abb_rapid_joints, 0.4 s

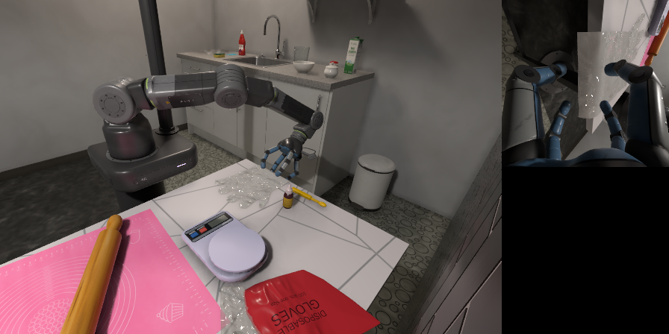R joints -46 77 36 52 129 -110 33, 326 377 -9, 0 -76 -65, -70 -46 54, 82, tips 0 -49 147, 49 0 147, 0 49 147, -49 0 147. Camera 830 -249 482, -61 61 -51, 69 72 2
MoveAbsJ [-45.7,77.5,36.4,51.6,128.7,-109.8,33.4], vmax, fine, tool0;
g_MoveTo 81.6;
Set_thumb [0.0,-48.8,146.6];
Set_index [48.9,0.3,146.6];
Set_middle [0.2,48.8,146.5];
Set_ring [-48.9,0.3,146.8];

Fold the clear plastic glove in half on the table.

MoveAbsJ [-46.5,76.2,31.9,54.0,131.5,-109.8,32.9], vmax, fine, tool0;
g_MoveTo 81.7;
Set_thumb [0.0,-48.7,146.7];
Set_index [48.7,0.3,146.6];
Set_middle [0.2,48.7,146.6];
Set_ring [-48.5,0.3,146.8];
